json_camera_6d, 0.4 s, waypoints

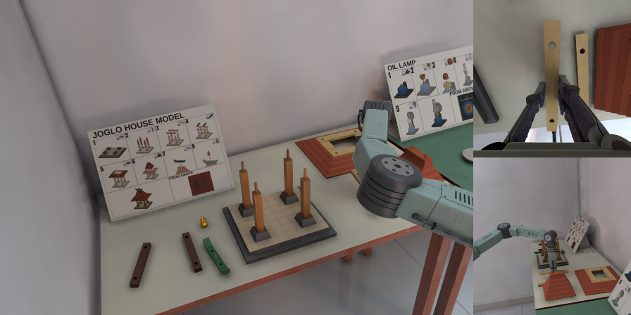R 404 85 1125, 10 84 53, 98 -17 9, 21. Base. Camera 768, -10 -84 -53
{"arm": {"position": [0.404, 0.085, 1.125], "rotation": [-0.164, -0.516, 0.840, 0.981, -0.172, 0.086], "gripper": 0.021}, "base": [0.000, 0.000, 0.000]}

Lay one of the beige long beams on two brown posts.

{"arm": {"position": [0.335, -0.020, 1.031], "rotation": [0.219, -0.537, 0.815, 0.970, 0.033, -0.239], "gripper": 0.000}, "base": [0.000, 0.000, 0.000]}
